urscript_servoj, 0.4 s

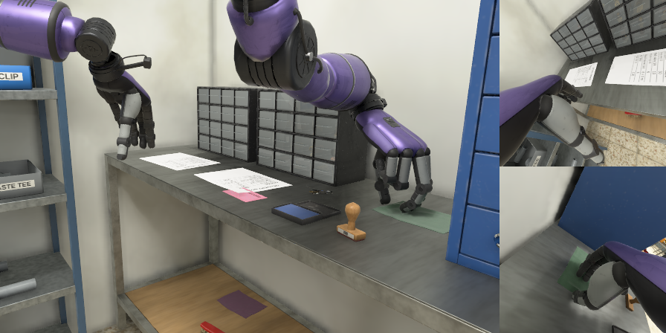R joints 36 12 24 52 -39 -103 110, 665 -785 906, 0 -1 -100, -76 -65 0, 43, tips 26 48 218, 42 117 219, 11 117 219, -17 70 115, -37 68 104. L joints 63 13 -92 87 25 -74 85, 763 -26 1006, 0 0 -100, -100 0 0, 168, tips 26 19 216, 37 -182 218, 7 -183 219, -22 -184 213, -49 -181 180. Torso joints 797. Camera -349 -502 1207, 97 11 -22, 11 -99 1
servoj([0.6201, 0.2032, 0.4136, 0.9100, -0.6809, -1.7910, 1.9284]) # right
rq_move(190) # right
set_thumb([0.026, 0.048, 0.218]) # right
set_index([0.042, 0.117, 0.219]) # right
set_middle([0.011, 0.117, 0.219]) # right
set_ring([-0.017, 0.070, 0.115]) # right
set_little([-0.037, 0.068, 0.104]) # right
servoj([1.0914, 0.2289, -1.6119, 1.5173, 0.4402, -1.2970, 1.4895]) # left
rq_move(0) # left
set_thumb([0.026, 0.019, 0.216]) # left
set_index([0.037, -0.182, 0.218]) # left
set_middle([0.007, -0.183, 0.219]) # left
set_ring([-0.022, -0.184, 0.213]) # left
set_little([-0.049, -0.181, 0.180]) # left
set_torso([0.797])

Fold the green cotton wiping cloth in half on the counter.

servoj([0.6263, 0.2053, 0.4105, 0.8857, -0.6844, -1.7849, 1.9374]) # right
rq_move(203) # right
set_thumb([0.027, 0.055, 0.216]) # right
set_index([0.041, 0.113, 0.218]) # right
set_middle([0.011, 0.113, 0.218]) # right
set_ring([-0.017, 0.070, 0.112]) # right
set_little([-0.036, 0.069, 0.101]) # right
servoj([1.0918, 0.2278, -1.6118, 1.5160, 0.4409, -1.2971, 1.4888]) # left
